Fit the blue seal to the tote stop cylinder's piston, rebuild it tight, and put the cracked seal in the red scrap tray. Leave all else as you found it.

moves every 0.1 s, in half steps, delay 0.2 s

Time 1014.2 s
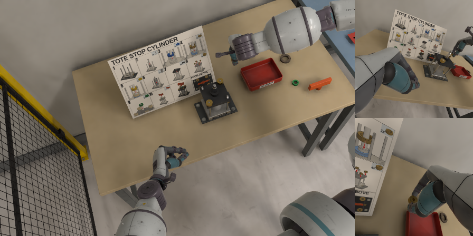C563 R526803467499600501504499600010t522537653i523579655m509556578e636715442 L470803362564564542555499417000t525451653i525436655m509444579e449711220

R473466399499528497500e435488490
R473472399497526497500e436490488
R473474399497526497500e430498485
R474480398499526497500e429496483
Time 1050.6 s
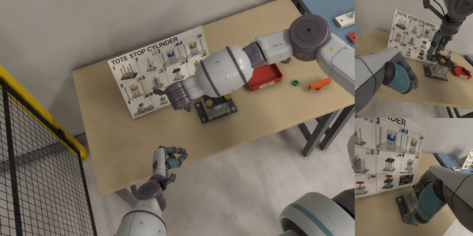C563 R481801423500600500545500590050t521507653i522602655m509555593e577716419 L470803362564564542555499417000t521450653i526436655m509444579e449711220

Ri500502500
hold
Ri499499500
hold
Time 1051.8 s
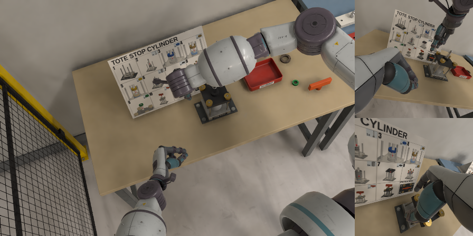C563 R483793430500600500530500595034t521520653i521596655m509555593e584710423 L470803362564564542555499417000t521450653i526436655m509444579e449711220

R516498509500466500500t500499500m500499500
R516502509500466500500t500504500i501495500
R516504509497466501500t500505500m500500501
R514504508497466501500t500505499i500495499m500500499
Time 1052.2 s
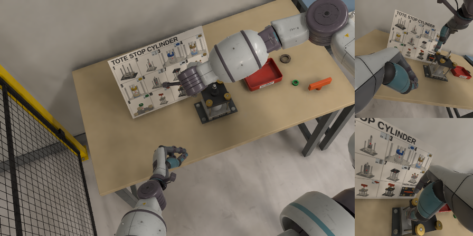C563 R486793432500600501508499600032t521521653i521593655m509554592e593707427 L470803362564564542555499417000t521450653i526436655m509444579e449711220

R514504508499466502500t500501500i500499500m500501500e546490520
R514506508499466502500t500501500i500499500e542492518
R514506508500466500500t500504500i500496500m500500499e547494518
R515512506500468500500t500501500i500501500m500500501e547500518
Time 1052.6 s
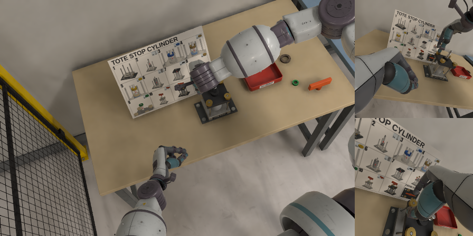C563 R489794434500600500479500598027t521525653i522590655m509555592e602705432 L470803362564564542555499417000t521450653i526436655m509444579e449711220

R510510507499468502500i500501500e543504516
R509518504497466501500e541508515
R505512504499468502500
R503508503499480502500
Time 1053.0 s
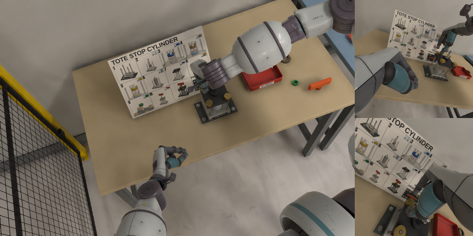C563 R491797435500600500455500589025t521526653i522590655m509554593e611706435 L470803362564564542555499417000t521450653i526436655m509444579e449711220

hold
hold
hold
R499508497t500502500i500499500
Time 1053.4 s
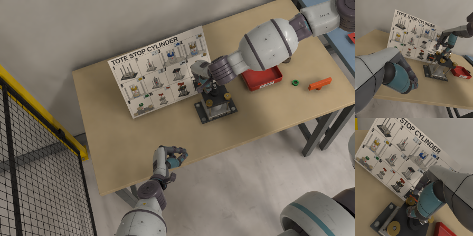C563 R492798435500600500448500585025t521526653i522590655m509555593e613706436 L470803362564564542555499417000t521450653i526436655m509444579e449711220

R499514497t500505500i500495500
R499514497
R498510499t500504500i501495500
Rt500504500i501495500
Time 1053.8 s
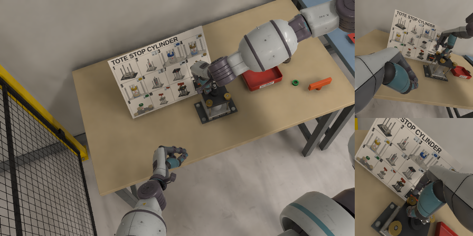C563 R491800435500600500448500585019t522530653i522586655m509555593e613708436 L470803362564564542555499417000t521450653i526436655m509444579e449711220

Rt500504500
Rt500504500i500496500
Rt500504500i500496500
Rt499504500i500496500
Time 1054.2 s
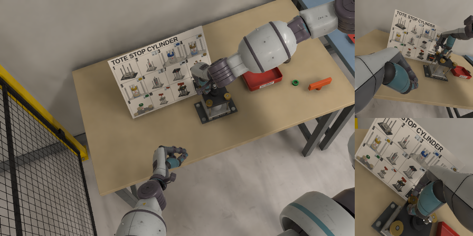C563 R491801435500600500448500585013t522534653i523581655m509555593e613708436 L470803362564564542555499417000t521450653i526436655m509444579e449711220

Rt500504499i501496499m500500499
Rt501515495i502485495m500500496
R502500501499506497500t502526491i504475491
R500500500499536497500t503529490i505472490m500500496e463500489
R500500500500570500500i505472489m500500496
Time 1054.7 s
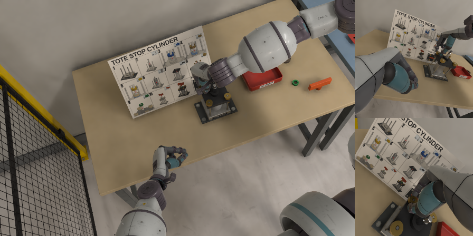C563 R491801435500600499449501586008t522537653i523578654m509555590e612708436 L470803362564564542555499417000t521450653i526436655m509444579e449711220

R500498500502586501500m500500496e423512472
R500498500501590498500t507529490m500500496
R502500501502590496500i504474490m500500496e418520463
R503500499502584496500
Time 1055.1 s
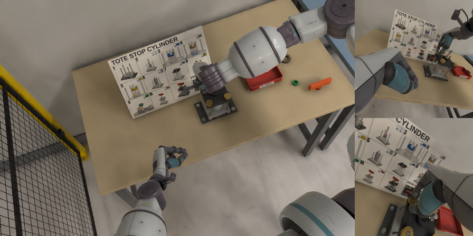C563 R491801435499600499496501600007t516538652i524576654m509555586e598711431 L470803362564564542555499417000t521450653i526436655m509444579e449711220

R501498498502554496500t512529490m500500496
hold
Rt515529490m500501497
hold
